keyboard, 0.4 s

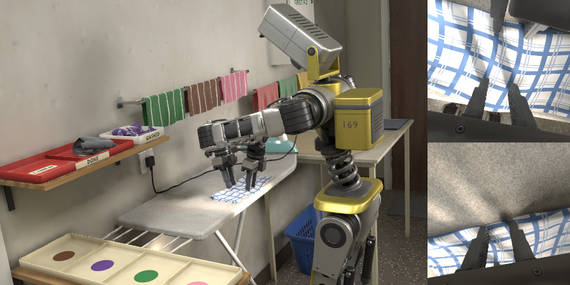R 6 616 1824, 18 98 -11, 54 0 84, 30. L 80 616 1776, -21 97 13, 54 0 84, 30. Base. Camera 1513, -2 24 97, 99 10 0

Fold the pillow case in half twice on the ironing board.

R> f1 w2 L> a1 f1 w1
